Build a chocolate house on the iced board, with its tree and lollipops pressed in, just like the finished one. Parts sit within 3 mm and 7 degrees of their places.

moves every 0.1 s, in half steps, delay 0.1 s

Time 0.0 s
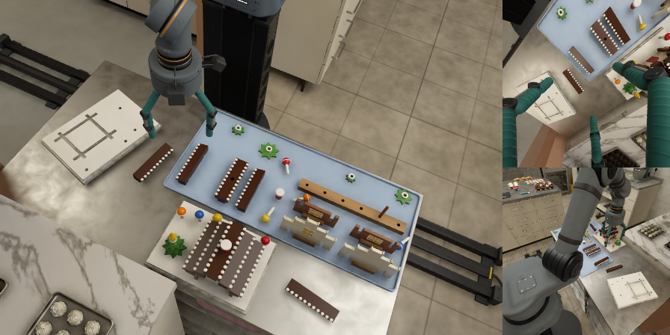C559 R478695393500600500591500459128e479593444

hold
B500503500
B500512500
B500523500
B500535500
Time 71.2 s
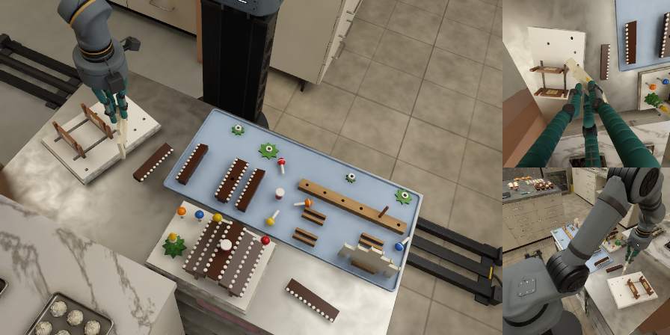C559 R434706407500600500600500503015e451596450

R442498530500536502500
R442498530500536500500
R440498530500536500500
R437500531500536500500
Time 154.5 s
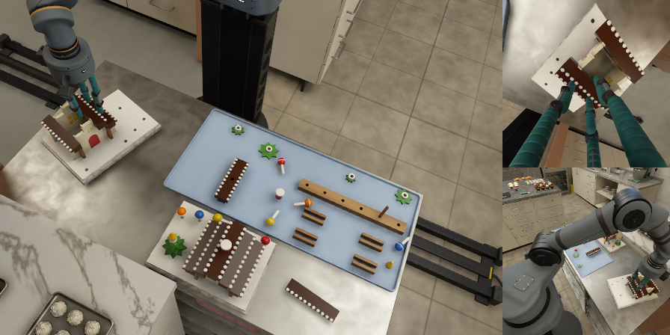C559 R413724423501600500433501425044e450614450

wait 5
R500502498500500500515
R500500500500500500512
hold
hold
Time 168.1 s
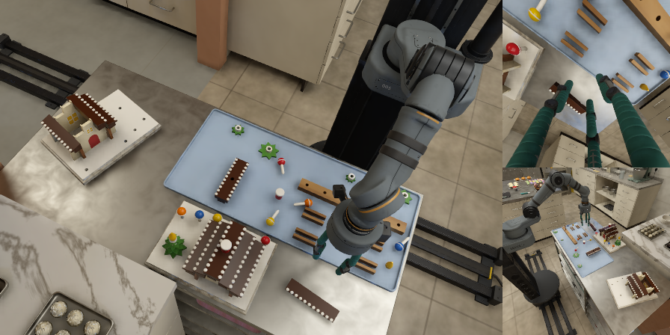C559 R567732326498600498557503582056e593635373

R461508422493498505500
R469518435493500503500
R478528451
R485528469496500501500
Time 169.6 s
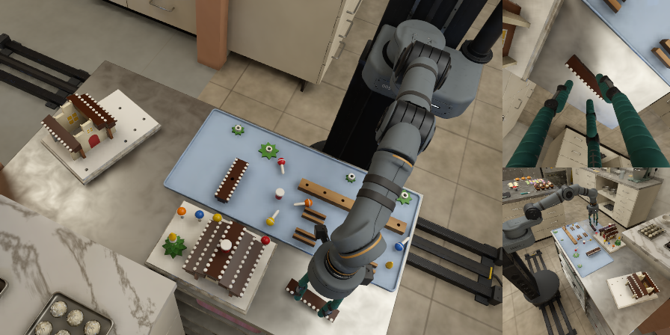C559 R558739308495600493557509582056e587653365

R498522498
R498530498
R500534498500498500500
R500530498
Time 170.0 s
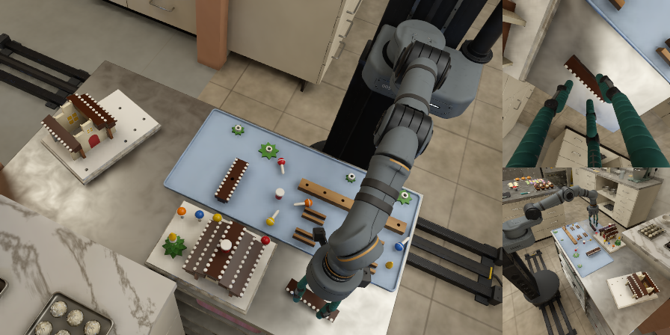C559 R558743307495600493557509582056e586656364

R500524500
R500512500
hold
hold
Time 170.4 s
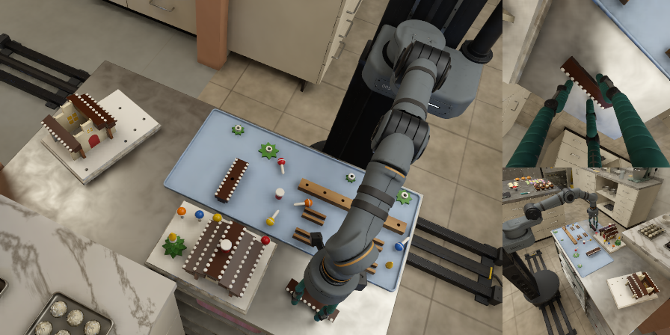C559 R558748307495600493556509583056e586658364

hold
R500500500500500500483
hold
hold
hold
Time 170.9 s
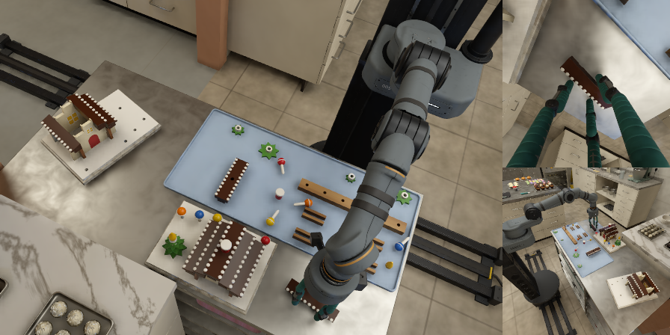C559 R558748307495600493556509582048e586658364

hold
hold
R500500500500500500493
hold
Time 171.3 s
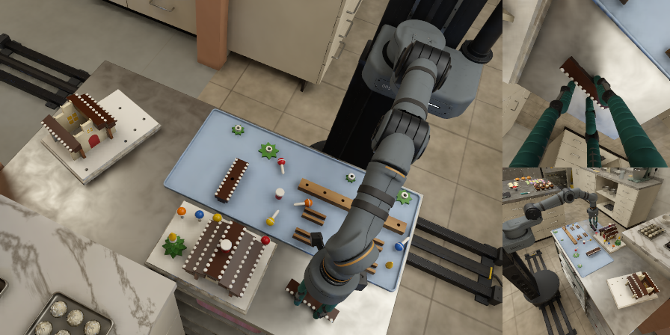C559 R558748307495600493556509583044e586658364

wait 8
R500490500
R502478502
R502458511
R500442520502502500500
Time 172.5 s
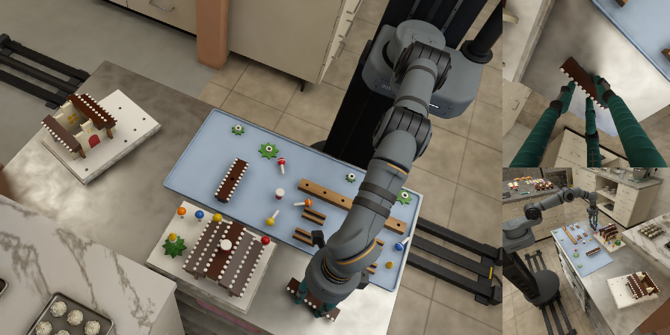C559 R558745308495600493556509582044e586657364

R494436544502506500500
R488438565502508498500
R484438574502508498500e505424550
R484440576502508498500
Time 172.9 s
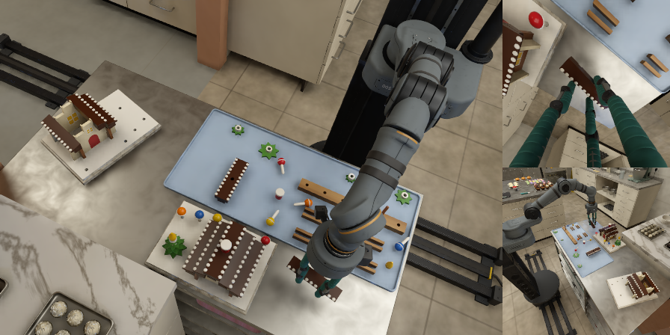C559 R556729320495600493560509580044e588637373

R486442577503508496500
R486442575503508496500
R485448570504508499500
R487454561504506499500
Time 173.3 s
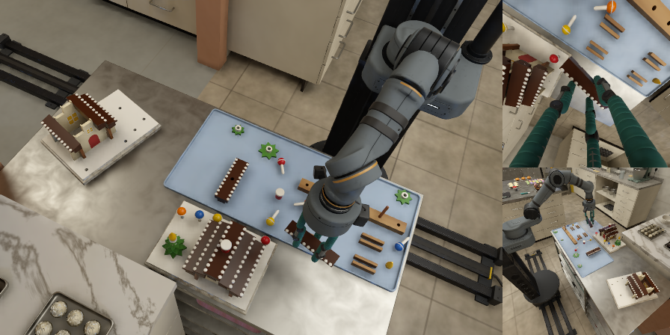C559 R553719334495600493564509576044e589627383

R490466543502504498500
R493478525502504498500
R496490511
hold
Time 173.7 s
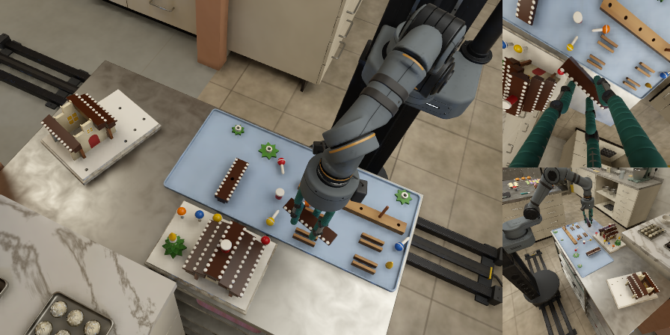C559 R551712342496600495567507574044e589620390

hold
hold
B500496500
B500489500
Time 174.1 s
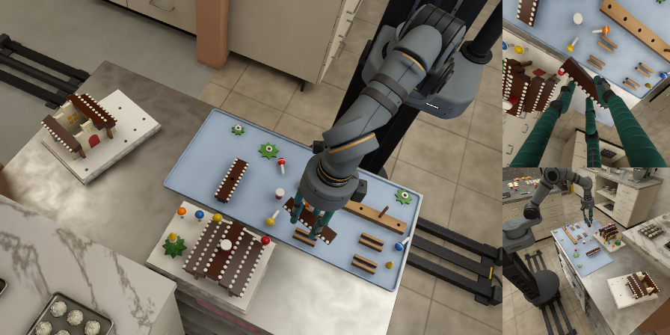C559 R551712342496600495567507574044e589620390

B500481500
B501474500
B501467500
B500460500
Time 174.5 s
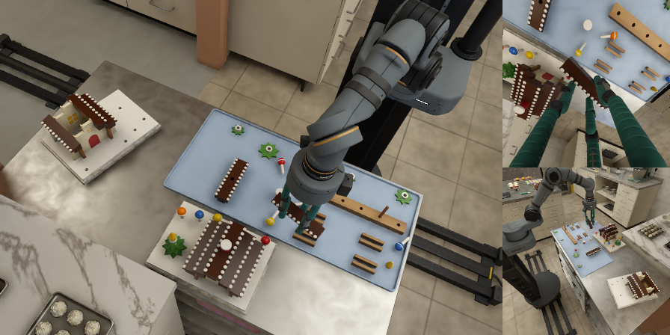C559 R541712346496600495567507574044e579620394

B500454500
B500448500
B500443500
B501439500
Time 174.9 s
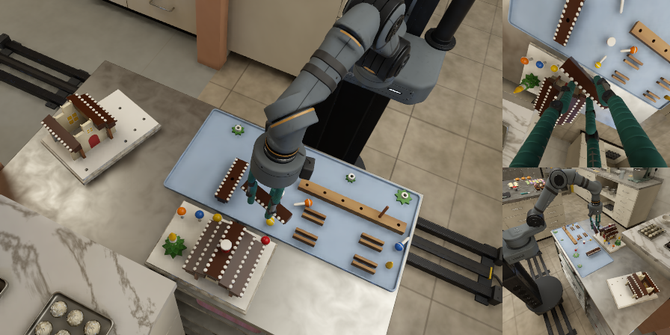C559 R521712356496600495567507574044e559620404

B501436500
B500433500
B500430501
B501428501
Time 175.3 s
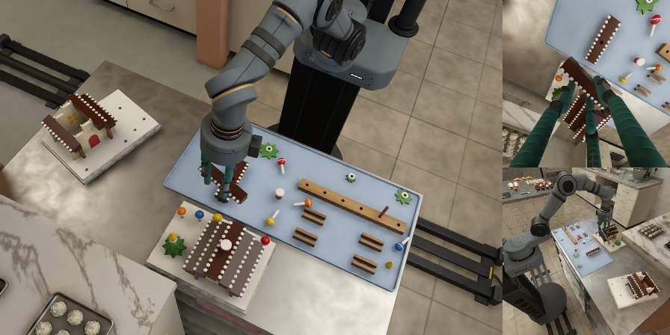C559 R495712368496600495566507574044e533620415

B501428500
B500428500
B500429500
B501431500
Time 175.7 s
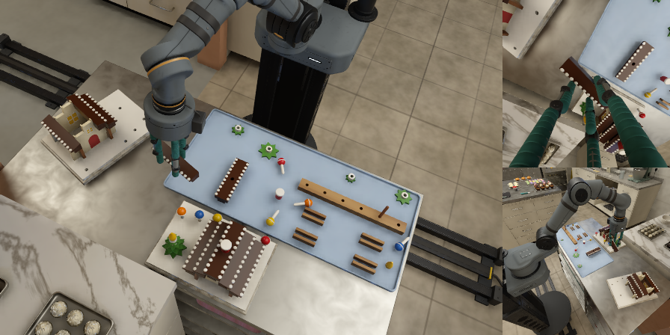C559 R466712381496600495566507574044e504620428

B501434500
B500438500
B500442500
B501447500
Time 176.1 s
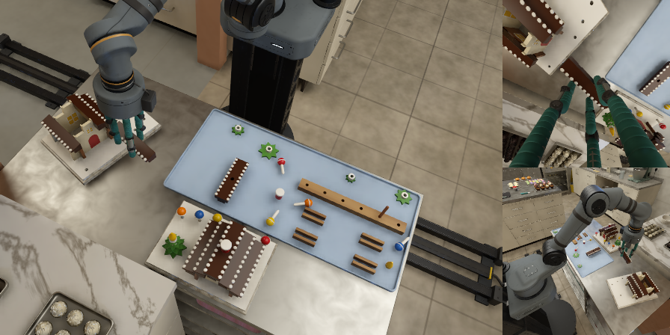C559 R444712391496600495566507574044e485620437

B500452500
B500458500
B501464500
B500471500
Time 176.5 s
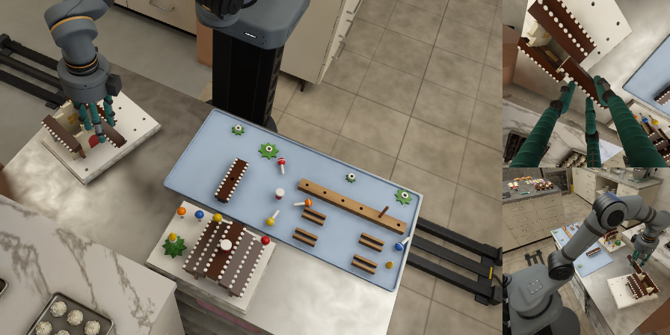C559 R426712399496600495566507574044e466620446

B500479500
B500486500
hold
hold
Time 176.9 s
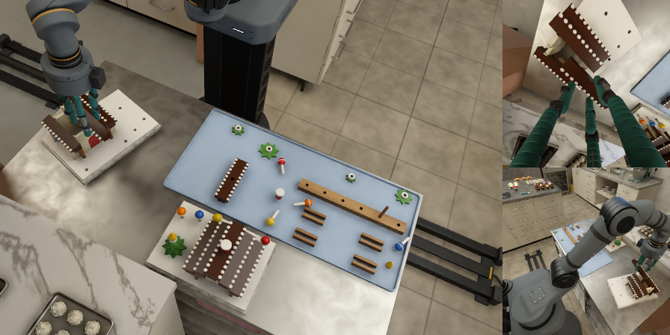C559 R418712403496600495566507574044e457620450

hold
hold
hold
R489500504
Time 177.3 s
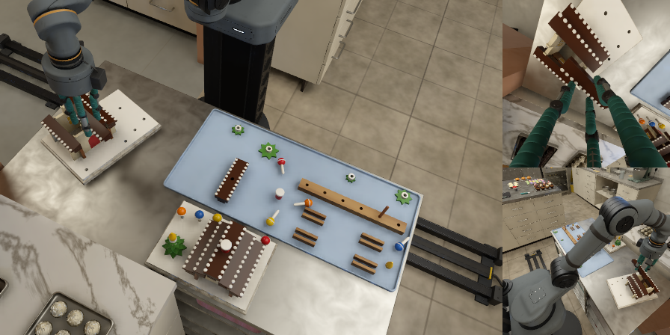C559 R419712402496600495566507574044e457620450

R479500506
R459500511
R444500516
R431502522
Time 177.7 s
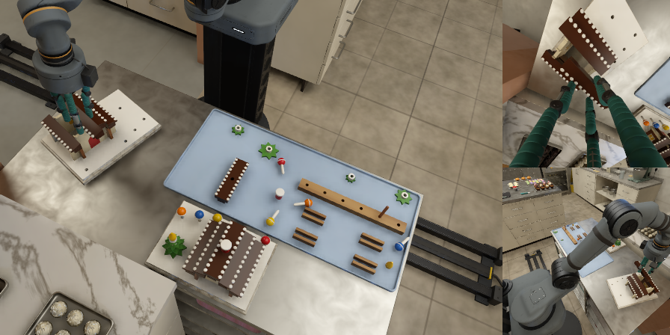C559 R412712404496600495566507574044e453621451

R429508522
R450528517
R474544508
R494540501
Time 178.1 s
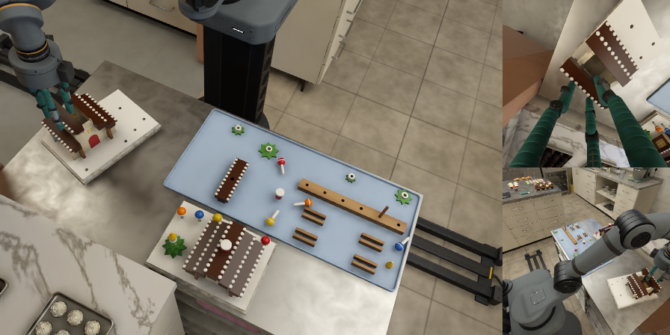C559 R399718409496600495566506574044e442626452

R502526500
R502512500
hold
hold
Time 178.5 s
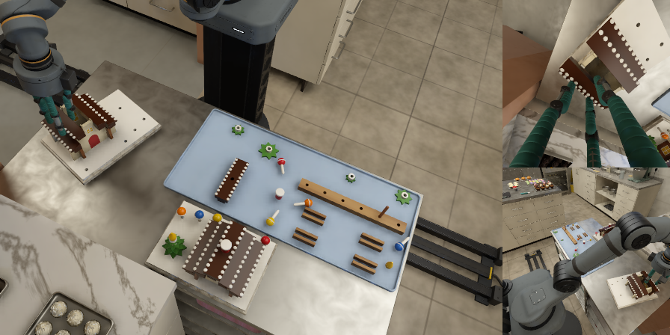C559 R399721408496600495566507574044e442627451

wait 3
R502498500
hold
hold
R500500500
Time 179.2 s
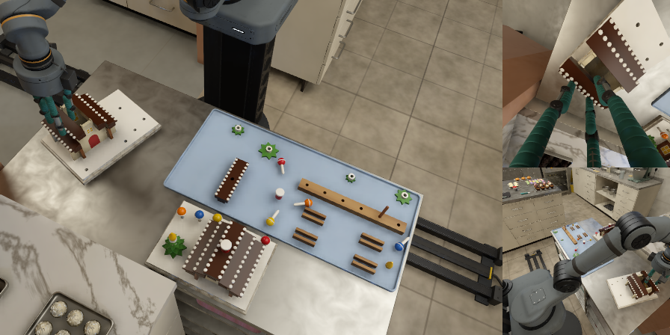C559 R400721408496600495566507574044e442627451

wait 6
R504502501
R506504503
R506504503
R504504503
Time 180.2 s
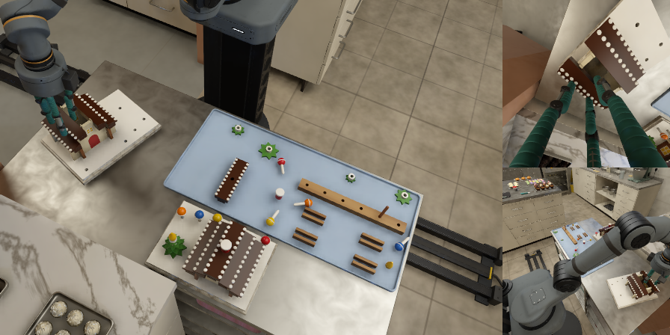C559 R401722409496600495566507574044e443627451

hold
hold
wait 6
R500500500500498500500
hold
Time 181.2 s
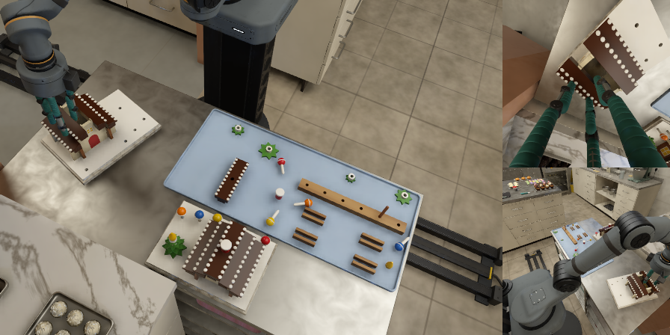C559 R401722409496600495566507575044e443627451

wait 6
R498500500
R498502500
R498504502
R500504502
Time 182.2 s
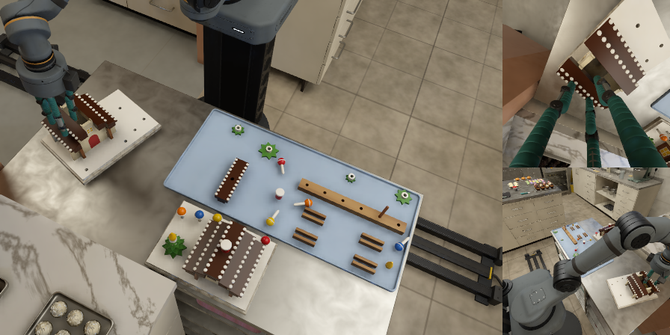C559 R400723409496600495566507575044e443627451

R500506500
R500506500
R500504500
hold
